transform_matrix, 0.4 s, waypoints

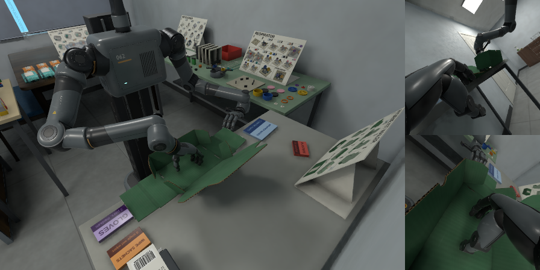R 482 -36 820, 2 -2 -100, 4 100 -2, 64, tips 17 5 123, 27 82 125, 6 89 125, -16 89 121. L 398 291 778, 33 -73 -60, -24 55 -80, 64, tips 17 -4 124, 27 -86 125, 6 -84 124, -16 -89 121. Base. Camera 1011 -362 1458, -61 49 -62, 64 76 -4
right matrix: -0.999 0.043 0.020 0.482 0.043 0.999 -0.023 -0.036 -0.021 -0.022 -1.000 0.820; gripper: 0.064; thumb: 0.017 0.005 0.123; index: 0.027 0.082 0.125; middle: 0.006 0.089 0.125; ring: -0.016 0.089 0.121
left matrix: -0.915 -0.240 0.326 0.398 -0.404 0.548 -0.732 0.291 -0.003 -0.802 -0.598 0.778; gripper: 0.064; thumb: 0.017 -0.004 0.124; index: 0.027 -0.086 0.125; middle: 0.006 -0.084 0.124; ring: -0.016 -0.089 0.121
base: 0.000 0.000 0.000

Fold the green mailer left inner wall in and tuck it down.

right matrix: -0.999 0.038 -0.001 0.478 0.038 0.998 -0.051 -0.037 -0.001 -0.051 -0.999 0.807; gripper: 0.077; thumb: 0.017 0.004 0.123; index: 0.028 0.093 0.125; middle: 0.006 0.103 0.126; ring: -0.016 0.090 0.121
left matrix: -0.978 -0.139 0.155 0.404 -0.208 0.650 -0.731 0.259 0.001 -0.747 -0.664 0.848; gripper: 0.070; index: 0.027 -0.089 0.125; middle: 0.006 -0.092 0.125; ring: -0.017 -0.089 0.121
base: 0.000 0.000 -0.004
